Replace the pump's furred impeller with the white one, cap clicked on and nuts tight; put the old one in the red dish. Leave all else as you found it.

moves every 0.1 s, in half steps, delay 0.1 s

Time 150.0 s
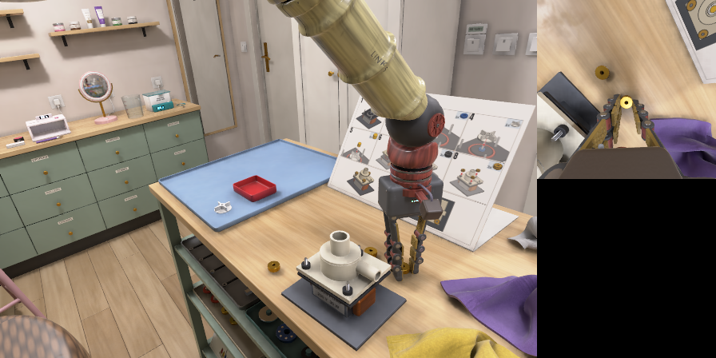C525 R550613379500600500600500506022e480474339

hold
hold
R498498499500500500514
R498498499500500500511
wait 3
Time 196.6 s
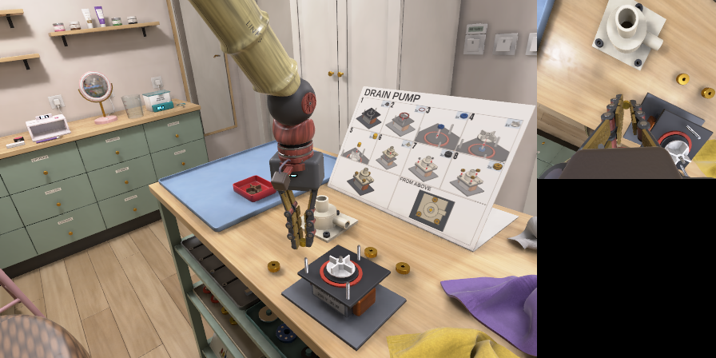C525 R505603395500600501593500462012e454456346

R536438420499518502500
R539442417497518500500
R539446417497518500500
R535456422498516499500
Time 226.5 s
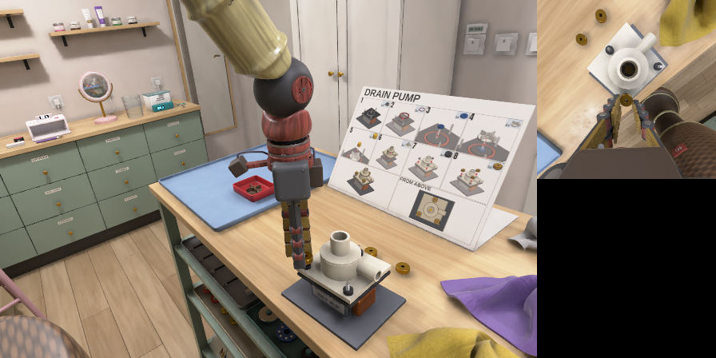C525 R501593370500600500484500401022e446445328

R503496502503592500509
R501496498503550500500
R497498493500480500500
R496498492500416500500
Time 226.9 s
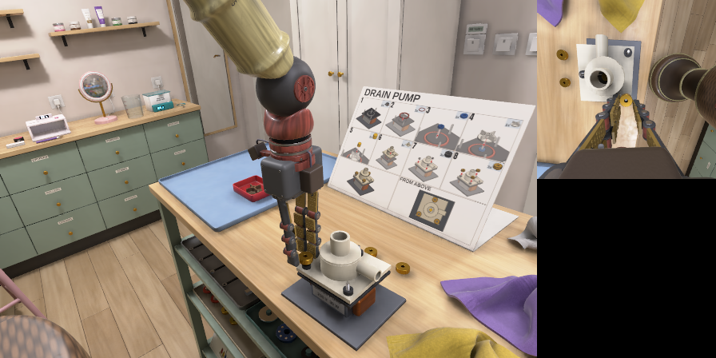C525 R502593372500600500428500430028e446445329

R495498489500380500500
R496496488501372498500
R499496487500372497500
R502496487498372499500
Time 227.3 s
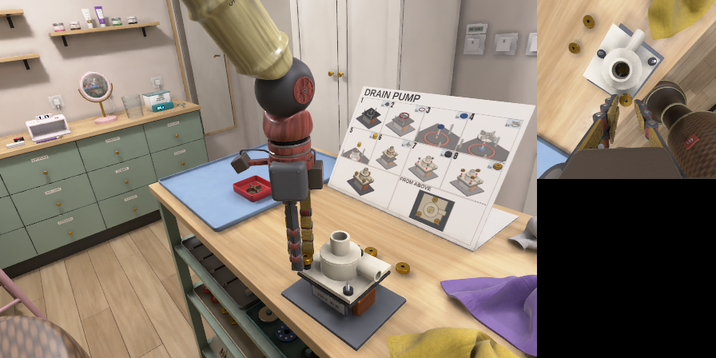C525 R501593370500600500490500400032e446444328

R504498488498374499500
R505498489500380500486
R506498492500406500500
R503496495500448500500
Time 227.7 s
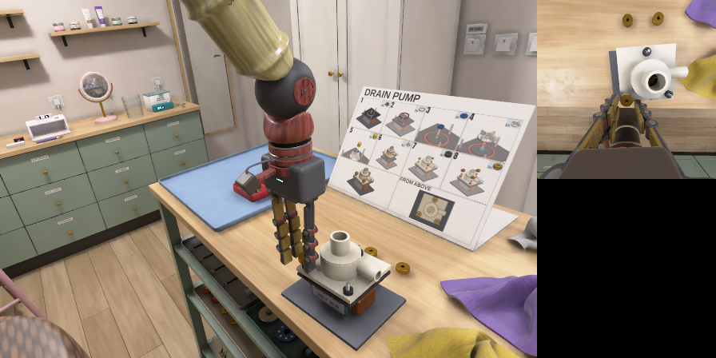C525 R501593368500600500570500429032e446444327

R498498499500520500500
R493498503500586500500
R491496506500620500500
R494496508500628500500
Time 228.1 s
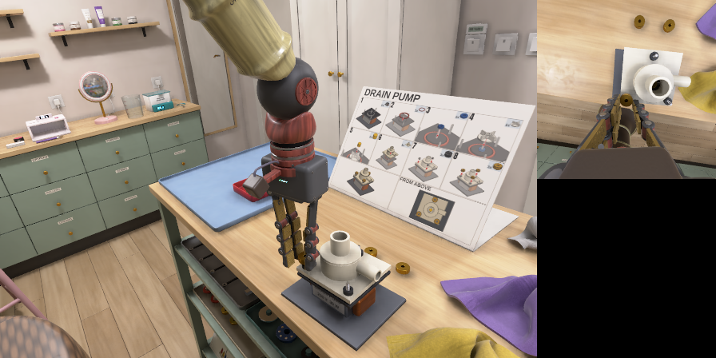C525 R502593368499600500575501433023e446444327

R497496508502628501493
R500496507502628501504
R501496506502626501500
R504496505503622500515
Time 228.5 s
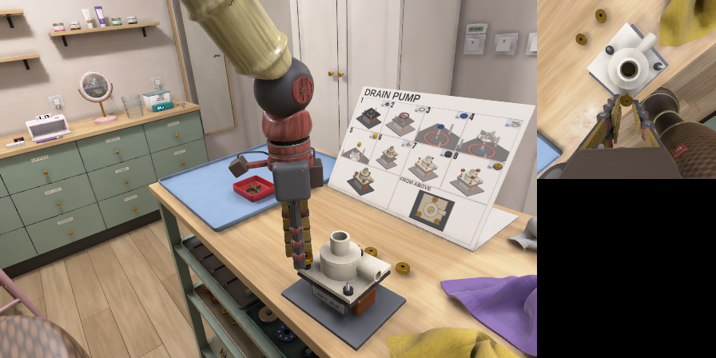C525 R501593370500600499484499401022e446445328

R503496502503594500510
R501496498503560500500
R500496500502528501500
R500498500
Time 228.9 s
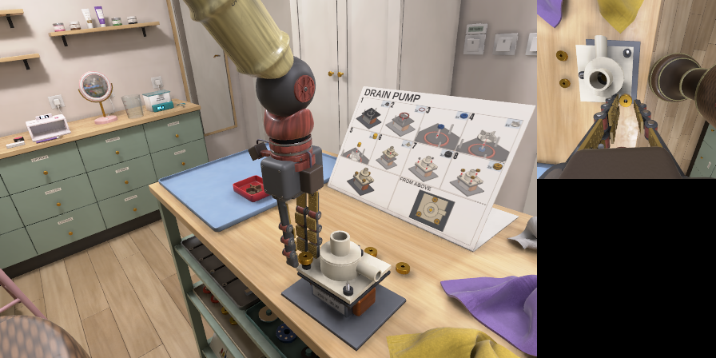C525 R502593372500600500427500432033e446445329

hold
hold
hold
hold
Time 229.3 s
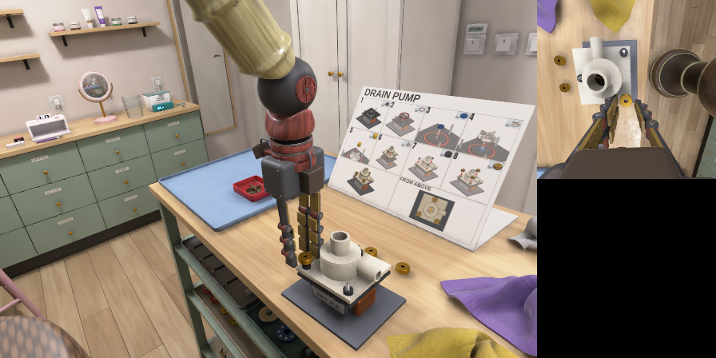C525 R502593372499600500424500435032e446445329

hold
R496496495500456500500
R496498492500410497500
R495498489500384497500
R495498487500384500500
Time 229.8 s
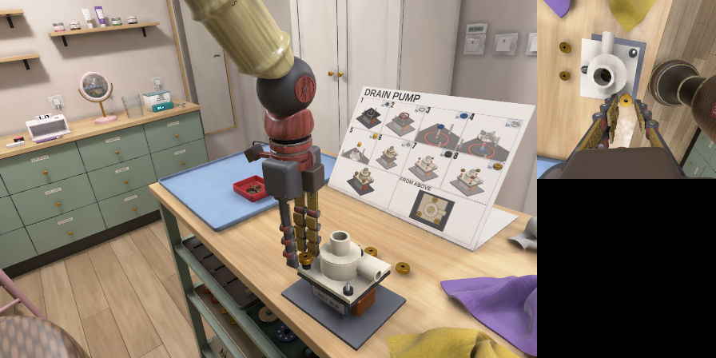C525 R501593371500600500446500416032e446445329

R498496486500384500500
R502498487500384500500
R504498488498382499500
R505498489498388499500
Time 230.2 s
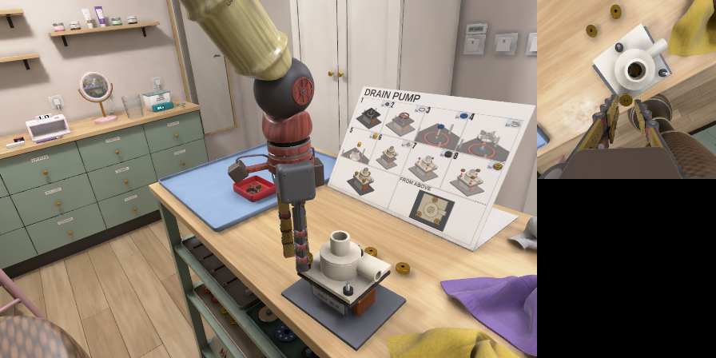C525 R501593369500600501524501403032e445444327

R503496492498412499500
R503496495500440500486
R502496497501456498500
R502496497501470498500
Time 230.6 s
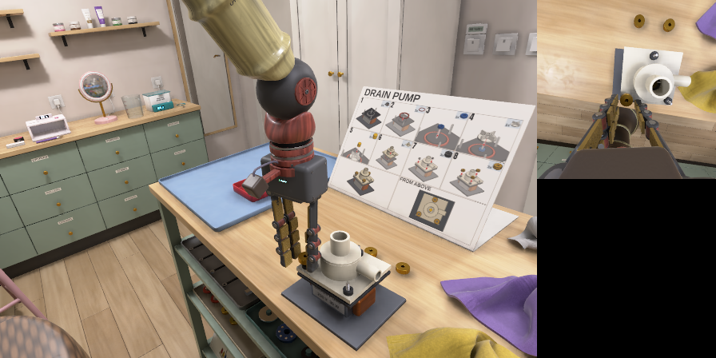C525 R502593368500600500577500436032e446445327

R497496498500522500500
R493496503500578500500
R494498505502610501500
R495498507502616501493
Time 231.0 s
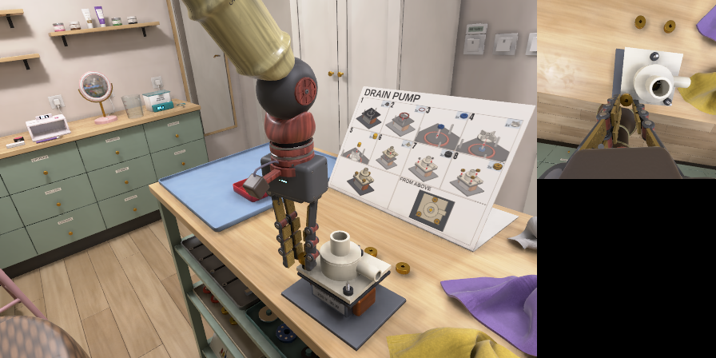C525 R502593368500600500569500428023e446444327

R497498508502618501500
R500498507502618501500
R500498507502616501500
R503498507502612501500
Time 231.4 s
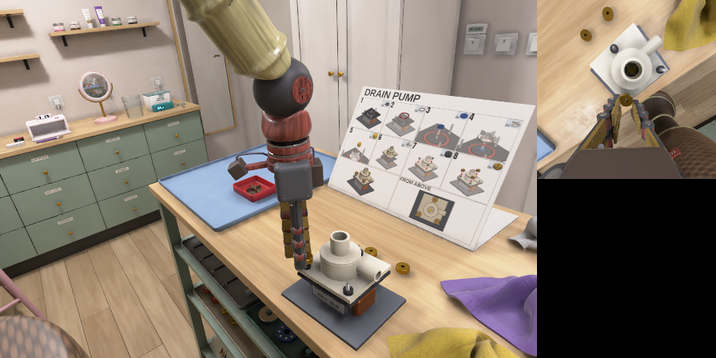C525 R501593370500600500494500400022e445445328

R503498502503588500500
R503498500503560500515
R501496498503544500510
R501496498502530501500
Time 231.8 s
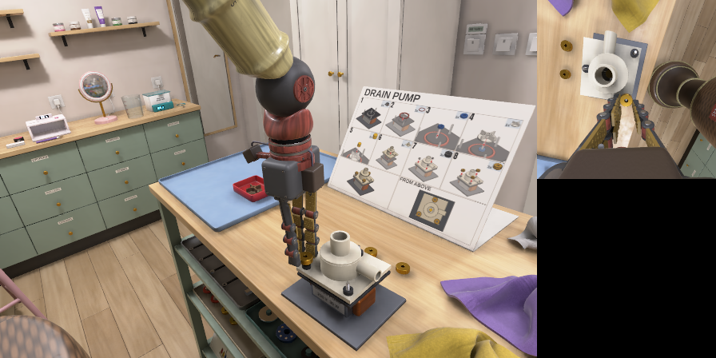C525 R502593372500600500437500422022e446445329

R497498493500478500500
R495498489501422498500
R494496488501390498500
R495496489498384499500
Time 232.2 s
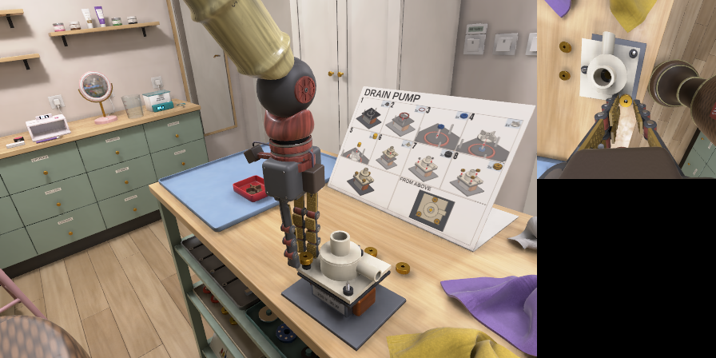C525 R501593371500600500446500416031e446445329

R498498489498384499500
R501498488500384500500
R504498488500384500500
R505496489500388497500
